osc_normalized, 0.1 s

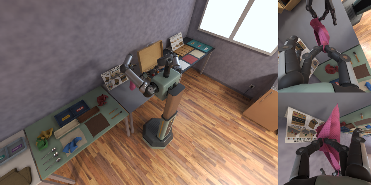R 559 -68 268, 54 62 -57, -76 65 -1, 0, tips 0 -12 143, 23 84 143, 0 5 144, -23 83 143. L 586 39 421, -7 -19 -98, -79 61 -6, 0, tips 0 7 145, 23 -78 145, 0 -5 148, -23 -77 145. Base. Camera -516 891 1618, 49 -43 -76, -67 -74 -1

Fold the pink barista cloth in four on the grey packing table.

[0.002, -0.023, 0.025, -0.030, 0.026, 0.059, 1.00, 0.000, 0.000, 0.000, 0.000, 0.000, 0.000, 0.000, 0.000, 0.000, 0.000, -0.017, 0.006, -0.002, 0.030, -0.034, -0.031, 0.020, 0.060, 1.00, 0.000, 0.000, 0.000, 0.000, 0.000, 0.000, 0.000, 0.000, 0.000, 0.000, 0.000, 0.000, 0.000, 0.000, 0.000]
